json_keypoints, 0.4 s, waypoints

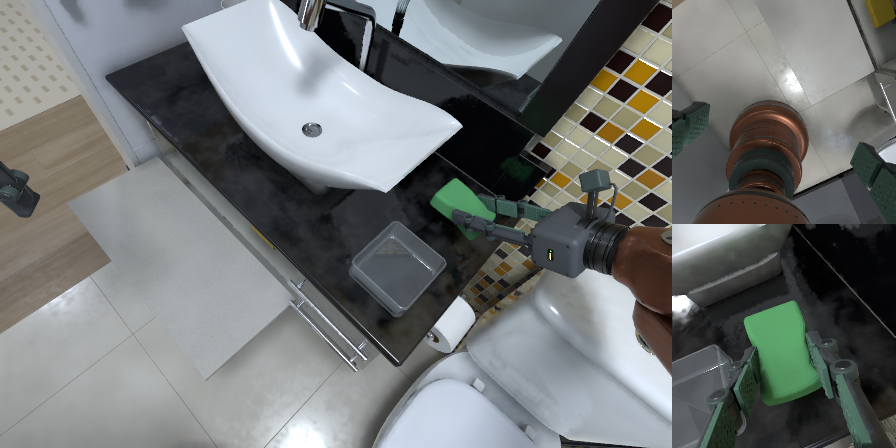R 629 -605 914, 65 44 -61, 56 -83 -1, 49. L 509 35 1068, 0 0 -100, 0 -100 0, 138. Camera 313 -316 1390, 51 -9 -86, -1 -100 9
{"right": {"points": [550.7, -657.9, 987.8, 609.6, -575.8, 914.3, 648.3, -633.4, 913.8]}, "left": {"points": [509.5, 35.1, 1188.3, 509.4, -43.8, 1068.3, 509.4, 114.2, 1068.4]}}

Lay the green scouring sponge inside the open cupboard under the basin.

{"right": {"points": [531.1, -627.6, 987.8, 590.5, -546.3, 914.3, 628.2, -602.4, 913.8]}, "left": {"points": [509.3, 35.2, 1188.0, 509.3, -43.8, 1068.0, 509.3, 114.2, 1068.0]}}
